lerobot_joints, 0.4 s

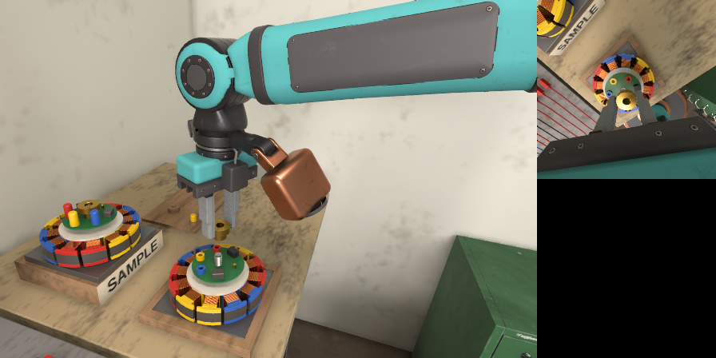R joints -7 -15 116 0 78 -163, 495 55 137, 0 0 -100, -16 -99 0, 32. Base. Camera 215 364 408, 49 -77 -42, -83 -56 6
{"j1.pos": -7.3, "j2.pos": -15.0, "j3.pos": 116.5, "j4.pos": -0.1, "j5.pos": 78.3, "j6.pos": -163.3, "grip.pos": 29, "forward.pos": 0.0, "left.pos": 0.0, "turn_left.pos": 0.0}

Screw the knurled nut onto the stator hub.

{"j1.pos": -9.0, "j2.pos": -15.3, "j3.pos": 118.5, "j4.pos": -0.2, "j5.pos": 76.6, "j6.pos": -162.6, "grip.pos": 0, "forward.pos": 0.1, "left.pos": -0.1, "turn_left.pos": 0.0}
